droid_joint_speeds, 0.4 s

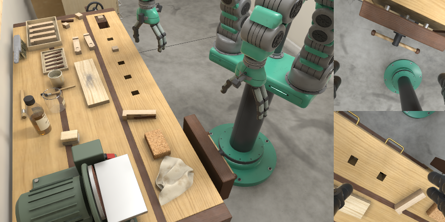R joints 3 7 3 18 -4 29 -107, 587 -276 1091, 3 3 -100, -20 98 2, 100, tips 0 -58 146, 12 59 147, -12 59 147. L joints -2 8 -1 16 3 30 89, 605 175 1086, 0 0 -100, -8 -100 0, 126, tips 0 75 145, 12 -74 147, -12 -74 147. Camera 1205 427 1670, -50 -48 -72, -70 71 0

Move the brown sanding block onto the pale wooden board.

[-0.32, 0.11, 0.06, -0.06, 0.01, -0.06, -0.63, 0.23, 0.000, -0.002, 0.001, 0.000, -0.002, 0.000, 0.000, -0.002, 0.000, 0.00, 0.00, 0.00, 0.00, 0.00, 0.00, 0.00, 0.00, 0.000, 0.000, 0.000, 0.000, 0.000, 0.000, 0.000, 0.000, 0.000]
